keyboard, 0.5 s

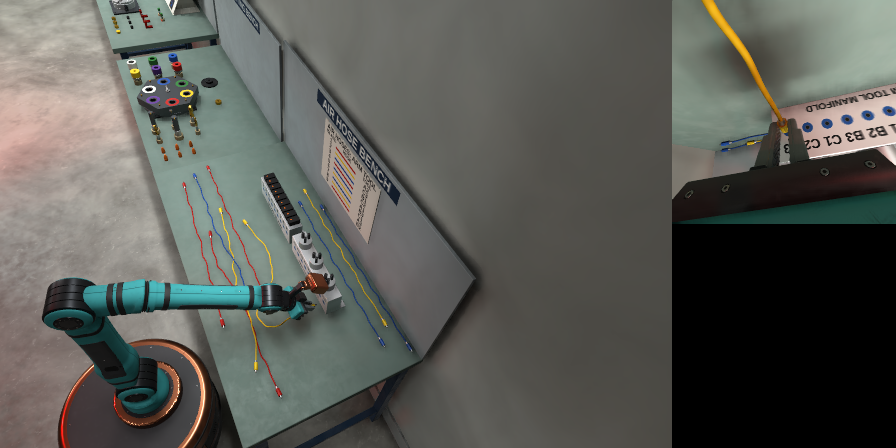R 22 1383 736, 60 75 30, -45 0 89, 12. Base. Camera 1450, 7 77 63, 100 -9 0

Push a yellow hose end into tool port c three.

> d3 f2 w2 x12
